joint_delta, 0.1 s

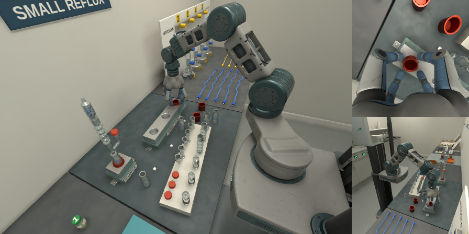R joints 65 -51 38 89 0 53 -96, 559 -253 87, 0 -1 -100, 13 99 0, 56, tips 0 -37 158, 37 0 157, 0 38 157, -37 0 158. Torso joints 592. Base. Camera 193 390 604, 38 -65 -66, -89 -45 -7

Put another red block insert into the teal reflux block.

R514497464523500513524508t500496500i505500500m500504500r494500500 B500500500
